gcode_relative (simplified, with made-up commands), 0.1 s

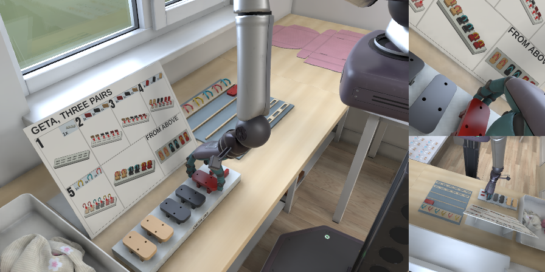R 395 281 51, 1 0 -100, 100 -9 1, 75, tips 15 2 124, 23 92 125, 6 92 125, -10 43 56, -22 42 51. Base. Camera 58 839 703, 41 -67 -61, -85 -52 0

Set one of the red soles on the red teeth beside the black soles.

G91 G1 X1.5 Y0.3 Z-0.3 A0.0 B0.0 C0.0 S60.8
